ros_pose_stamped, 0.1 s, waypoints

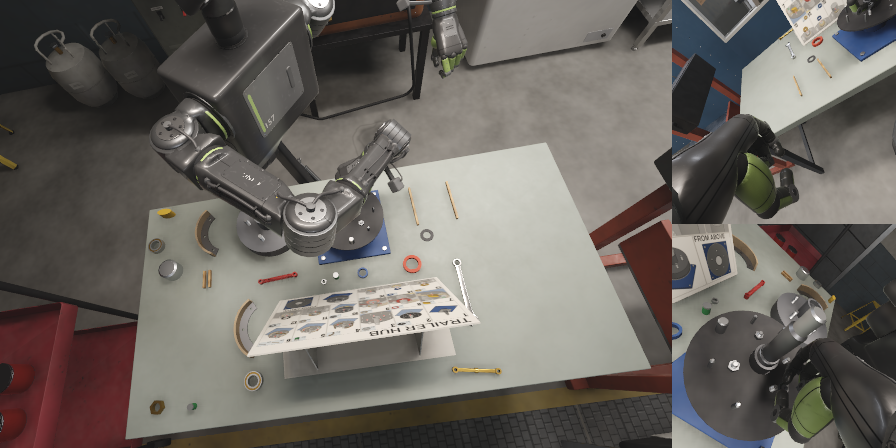R 304 -28 941, 2 0 -100, -70 -71 -1, 2, tips 18 34 106, 18 58 107, 7 45 62, -10 43 56, -22 42 51. L 318 403 1015, 1 1 -100, -76 65 0, 8, tips 18 -30 106, 18 -63 108, 7 -43 74, -10 -40 66, -22 -39 60. Base. Camera 580 -361 1761, -31 27 -91, 83 55 -11
right_pose: {position: {x: 0.3037, y: -0.0276, z: 0.9414}, orientation: {x: -0.926, y: 0.378, z: -0.009, w: 0.003}}
right_gripper: {position: 0.0025}
right_thumb: {thumb_x: 0.0180, thumb_y: 0.0338, thumb_z: 0.1064}
right_index: {index_x: 0.0184, index_y: 0.0576, index_z: 0.1073}
right_middle: {middle_x: 0.0065, middle_y: 0.0449, middle_z: 0.0623}
right_ring: {ring_x: -0.0097, ring_y: 0.0430, ring_z: 0.0560}
right_little: {little_x: -0.0219, little_y: 0.0418, little_z: 0.0511}
left_pose: {position: {x: 0.3182, y: 0.4028, z: 1.0146}, orientation: {x: -0.420, y: 0.908, z: 0.002, w: 0.004}}
left_gripper: {position: 0.0077}
left_thumb: {thumb_x: 0.0177, thumb_y: -0.0305, thumb_z: 0.1064}
left_index: {index_x: 0.0177, index_y: -0.0633, index_z: 0.1079}
left_middle: {middle_x: 0.0066, middle_y: -0.0432, middle_z: 0.0737}
left_ring: {ring_x: -0.0098, ring_y: -0.0398, ring_z: 0.0664}
left_little: {little_x: -0.0216, little_y: -0.0389, little_z: 0.0598}
base: {forward: 0.0000, left: 0.0000, turn_left: 0.000}

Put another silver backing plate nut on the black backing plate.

right_pose: {position: {x: 0.3071, y: -0.0326, z: 0.9354}, orientation: {x: -0.923, y: 0.386, z: -0.011, w: 0.003}}
right_gripper: {position: 0.0006}
right_thumb: {thumb_x: 0.0178, thumb_y: 0.0400, thumb_z: 0.1035}
right_index: {index_x: 0.0193, index_y: 0.0519, index_z: 0.1038}
right_middle: {middle_x: 0.0065, middle_y: 0.0449, middle_z: 0.0622}
right_ring: {ring_x: -0.0099, ring_y: 0.0423, ring_z: 0.0558}
right_little: {little_x: -0.0212, little_y: 0.0410, little_z: 0.0512}
left_pose: {position: {x: 0.3188, y: 0.4027, z: 1.0150}, orientation: {x: -0.419, y: 0.908, z: 0.001, w: 0.002}}
left_gripper: {position: 0.0074}
left_thumb: {thumb_x: 0.0177, thumb_y: -0.0316, thumb_z: 0.1059}
left_index: {index_x: 0.0181, index_y: -0.0625, index_z: 0.1074}
left_middle: {middle_x: 0.0066, middle_y: -0.0432, middle_z: 0.0738}
left_ring: {ring_x: -0.0100, ring_y: -0.0399, ring_z: 0.0662}
left_little: {little_x: -0.0214, little_y: -0.0389, little_z: 0.0585}
